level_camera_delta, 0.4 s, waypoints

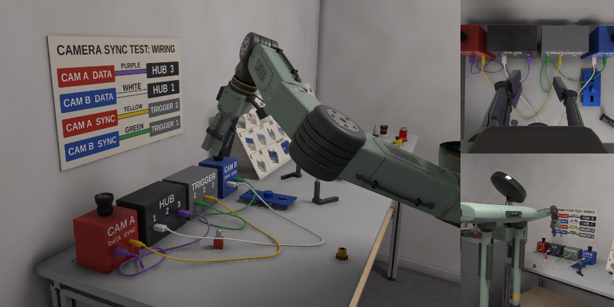R -29 235 1021, -38 91 19, 46 1 89, 60. Base. Camera 1330, 0 25 97, 100 0 0

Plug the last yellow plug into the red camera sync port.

R501499503501500500500 B500500500
